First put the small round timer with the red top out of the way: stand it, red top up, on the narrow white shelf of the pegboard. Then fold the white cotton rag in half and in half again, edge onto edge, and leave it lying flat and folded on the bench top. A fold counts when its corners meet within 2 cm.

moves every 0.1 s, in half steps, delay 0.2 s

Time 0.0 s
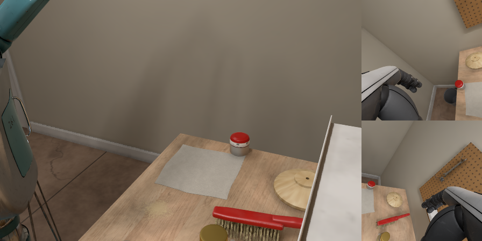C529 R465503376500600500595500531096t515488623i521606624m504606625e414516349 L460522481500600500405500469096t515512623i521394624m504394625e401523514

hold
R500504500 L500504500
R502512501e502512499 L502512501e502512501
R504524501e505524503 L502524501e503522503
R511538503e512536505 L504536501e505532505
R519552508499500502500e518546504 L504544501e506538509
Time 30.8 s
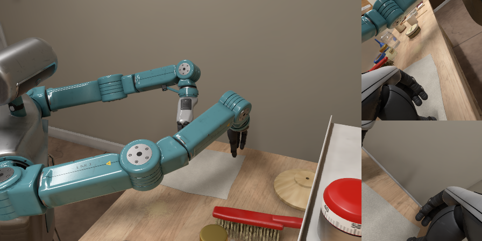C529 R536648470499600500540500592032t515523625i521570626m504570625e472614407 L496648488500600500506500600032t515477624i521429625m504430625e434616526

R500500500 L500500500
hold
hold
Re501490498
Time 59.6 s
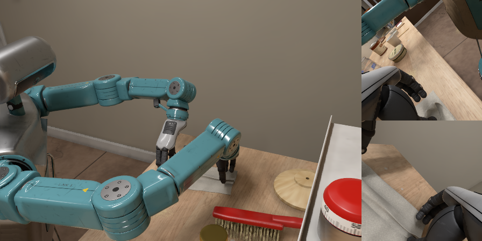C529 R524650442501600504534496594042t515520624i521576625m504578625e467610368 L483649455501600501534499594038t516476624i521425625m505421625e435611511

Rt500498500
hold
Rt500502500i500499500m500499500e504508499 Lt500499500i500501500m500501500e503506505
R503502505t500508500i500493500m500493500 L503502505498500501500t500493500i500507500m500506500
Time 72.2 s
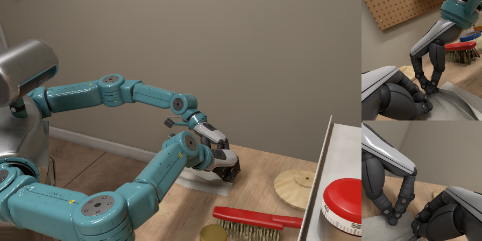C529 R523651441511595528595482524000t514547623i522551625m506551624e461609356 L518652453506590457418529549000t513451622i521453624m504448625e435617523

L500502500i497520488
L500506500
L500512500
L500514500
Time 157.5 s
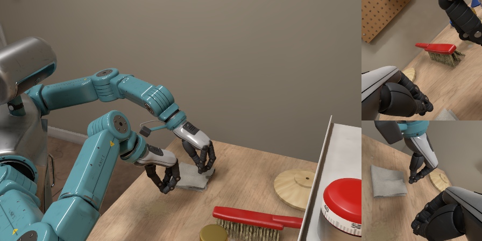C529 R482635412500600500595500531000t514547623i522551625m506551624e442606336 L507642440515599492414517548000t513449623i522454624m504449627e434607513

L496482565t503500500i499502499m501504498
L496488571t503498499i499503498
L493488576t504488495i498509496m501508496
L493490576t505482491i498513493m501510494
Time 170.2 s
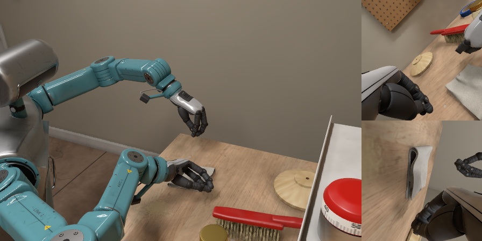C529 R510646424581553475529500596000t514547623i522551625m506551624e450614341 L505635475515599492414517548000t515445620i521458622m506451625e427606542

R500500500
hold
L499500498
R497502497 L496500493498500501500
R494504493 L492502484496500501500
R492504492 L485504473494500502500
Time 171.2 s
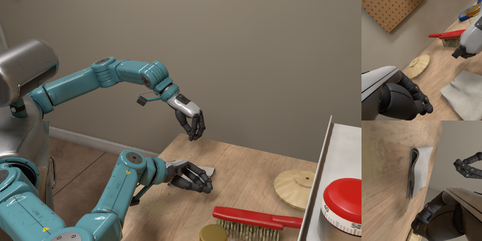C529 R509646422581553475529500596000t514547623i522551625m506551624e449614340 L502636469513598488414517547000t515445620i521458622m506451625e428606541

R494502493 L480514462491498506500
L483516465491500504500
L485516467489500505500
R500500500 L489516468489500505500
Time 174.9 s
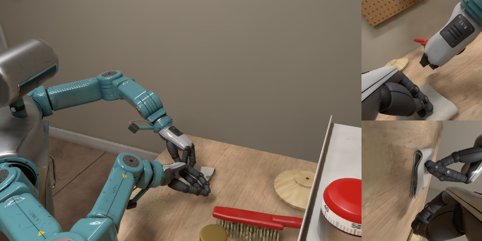C529 R507647420581553475529500596000t514547623i522551625m506551624e447615338 L493651448504595469411517543000t513443620i521455624m503451626e432617536

hold
L501500496
L501500496
hold
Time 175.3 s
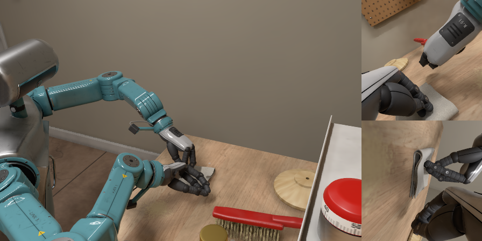C529 R507647420581553475529500596000t514547623i522551625m506551624e447615338 L493652448504595470411517543000t513443620i521455624m503451626e432617535

hold
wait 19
L500502500
L499504498
L501502498
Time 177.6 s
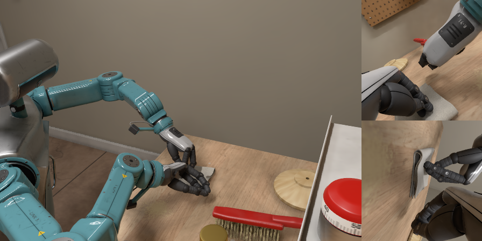C529 R507647420581553475529500596000t514547623i522551625m506551624e447615338 L493652447504595470411517543000t513443620i521455624m503451626e432618535

L501500496
L503500495
hold
L501500498
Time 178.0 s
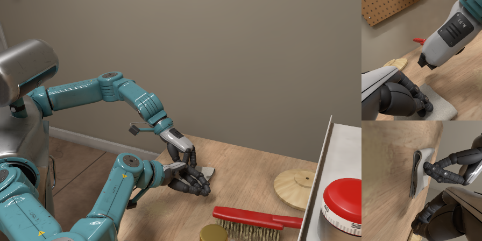C529 R507647420581553475529500596000t514547623i522551625m506551624e447615338 L494652447503595469411517543000t513443620i521455624m503451626e432618534

hold
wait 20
L500494500
L498488501
L495484503
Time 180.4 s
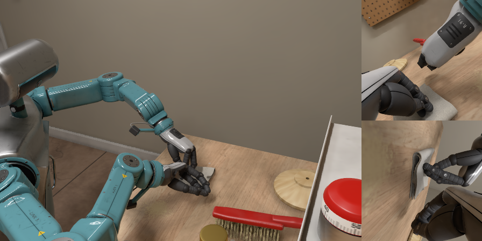C529 R507647420581553475529500596000t514547623i522551625m506551624e447615338 L494652446503595470411517543000t513443620i521455624m503451626e432618534

L487484507
L482488511
L478494512
L480500511t502514504i500494502m501498499
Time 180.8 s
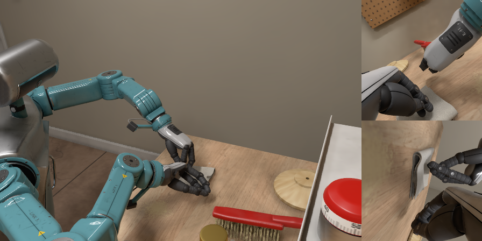C529 R507647420581553475529500596000t514547623i522551625m506551624e447615338 L492649447504595469411517543000t513443620i521455624m503451626e432616535

L484504508
L491508504
L497512503t503492496i498510495m501507496
L500510500t504484491i498515492m501510495
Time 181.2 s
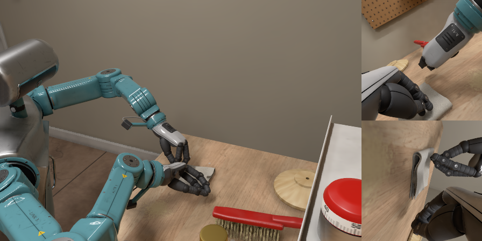C529 R507647420581553475529500596000t514547623i522551625m506551624e447615338 L488649449504595469411517543000t514445620i522453624m504450625e430616539

L499506498t506476487i497522488m502516493
L501504498t506475486i497521488
L503504497
L505502497t507474485
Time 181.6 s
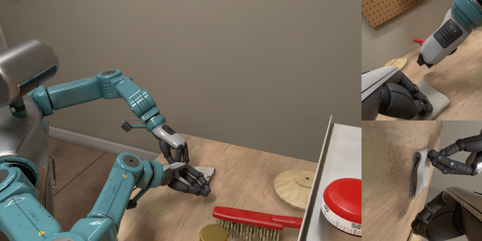C529 R507647420581553475529500596000t514547623i522551625m506551624e447615338 L488651449504595469411517543000t513444620i521456623m503452626e430617539

hold
L501498498
Le499492498
hold
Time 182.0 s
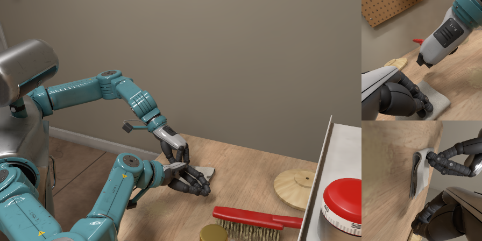C529 R507647420581553475529500596000t514547623i522551625m506551624e447615338 L489651449503595470411517543000t513443620i521456623m503452626e431617538

L500500500
hold
hold
hold
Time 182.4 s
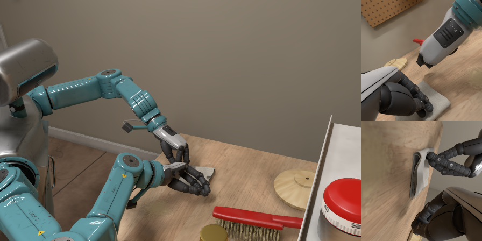C529 R507647420581553475529500596000t514547623i522551625m506551624e447615338 L489651449503595470411517543000t513443620i521456623m503452626e430616538

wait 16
L500504500
L502506499
L504506499
L503504497
hold
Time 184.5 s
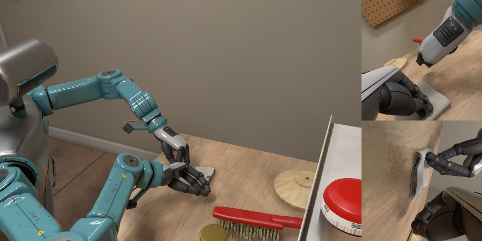C529 R507647420581553475529500596000t514547623i522551625m506551624e447615339 L489652449504595469411517543000t513442620i521456623m503452626e431617538

L501500498
L501500498
hold
hold
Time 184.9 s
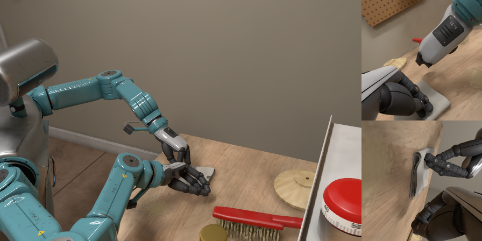C529 R507647420581553475529500596000t514547623i522551625m506551624e447615339 L490652448504595470411517543000t513442620i521456623m503452626e431617537

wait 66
L500492500
L500484500
L497482503
L489486507
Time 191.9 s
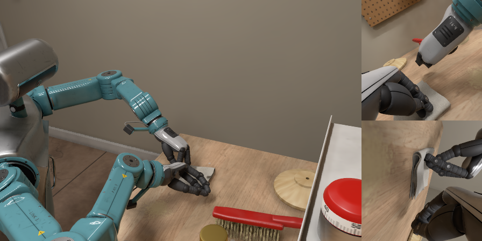C529 R507647420581553475529500596000t514547623i522551625m506551624e447615339 L490652448503595470411517543000t513442620i521456623m503452626e431617537

L484492510
L480496511
L484504510t502514504i500494502m501497499
L489508507
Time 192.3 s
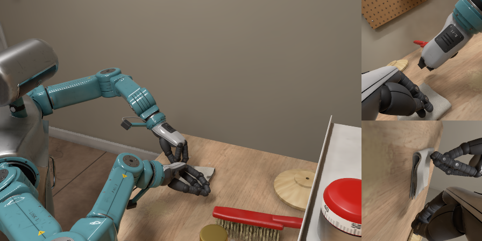C529 R507647420581553475529500596000t514547623i522551625m506551624e447615339 L488649449504595469411517543000t513442620i521456623m503452626e430615539

L496512501
L501510498t503497498i498508496m501505497
L505508495t504487493i498514493m501508495
L504506493t506475486i496523487m502515492
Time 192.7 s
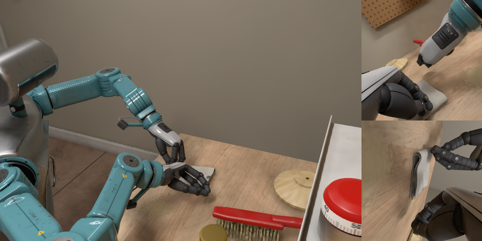C529 R507647420581553475529500596000t514547623i522551625m506551624e447615338 L485650451504595469411517543000t514444620i521453624m503450625e429616541

L504504493t506475487i497522488m502515493
L505502495
Lt506475486
Lt506475485
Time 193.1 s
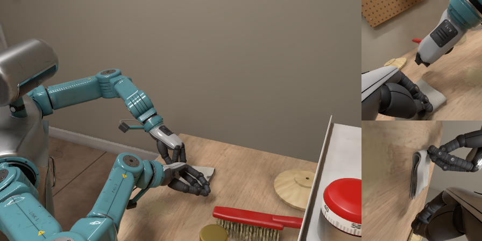C529 R507647420581553475529500596000t514547623i522551625m506551624e447615339 L486651449503595469411517543000t513443620i521455623m504452625e430617540

L500500500
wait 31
L502502499
L503504497
hold
L502502499
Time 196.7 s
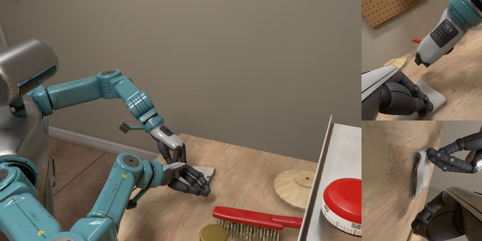C529 R507647420581553475529500596000t514547623i522551625m506551624e447615339 L487652449504595469411517543000t514443621i522454624m504452626e430617539

L502502499
hold
hold
hold
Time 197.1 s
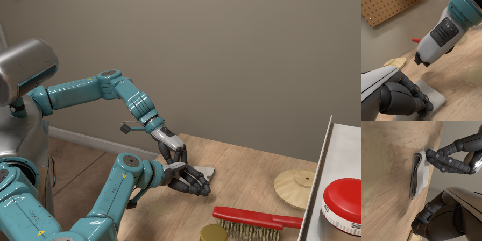C529 R507647420581553475529500596000t514547623i522551625m506551624e447615339 L487652449504595470411517543000t514443621i522454624m504452626e430618539

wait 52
R496498501503500503500t505529483i497480489m499491495 L500496500
R492496502507500504500t503514492i498491495m499499498 L500490500
R490494501512500507500t502491500i499508500m499510500 L502482499
R487494499515500511500t501479502i500514501 L504480499
R486492502518500512500i500513500m500511501 L504480499
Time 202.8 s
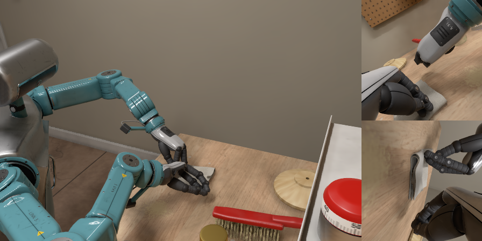C529 R507647421581554477529498596000t514548623i522552625m505551624e447615338 L487651448504595469411517543000t514443621i522455624m504452626e430617539

R485492504520500513500m500509502 L504482499e499484498
R483492505522500513500 L505488503496498501500
R483492505522500513500 L505492505495496503500t501514504i499495502m500497500
R485492504520500513500 L508494506493496504500
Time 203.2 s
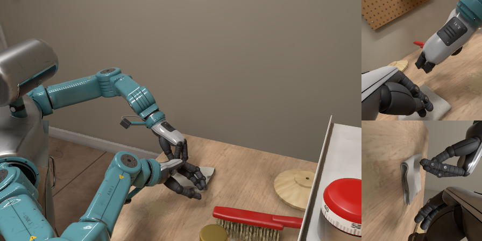C529 R503646421575564484530489595021t515528624i521565625m504564625e444616336 L488647448504595469411517543000t514443621i522455624m504452626e430615538

R487492505520498513500 L508494508493496504500
R487494505520498513500 L511494510493496504500t501510503i499500499m500499499
R485496506521500515500 L513496511492496502500t502503501i499504498m501502498
R486496508521500515500 L513498511492496502500t503496498i499509496m501504497
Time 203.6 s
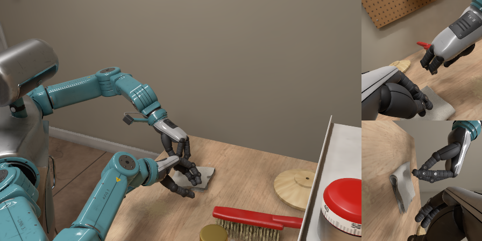C529 R500644423569572495531477592025t515527625i521567625m504567626e440617333 L489646449502594465410517540000t514445620i521451625m504451625e430615539

R486496510520500513500 L513498511493496504500t504485491i498515492m501508495
R486498510520500513500 L515498511493496504500t504486493i498514493
R484502508520500513500 L518498512492496502500t504487493i497512494m501507496
R484504508522498513500 L516498512492496502500t505487493i498512494
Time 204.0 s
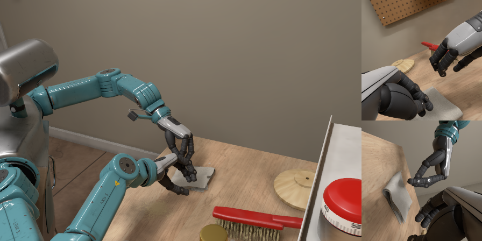C529 R496644425561579506534467588025t515527625i521567625m504567626e438618331 L492645451501592460408517536000t514444620i522454624m504452624e430617540

R482504511522498513500 L514500513493496504500t504490494i499510495m502506497
R485506512520500513500 L514500513493496504500t504490495
R485508512520500513500 L516500512493496504500t504488493i498511494m501507496
R485508514521498515500 L515500511493496504500t505482489i499514492m501509494
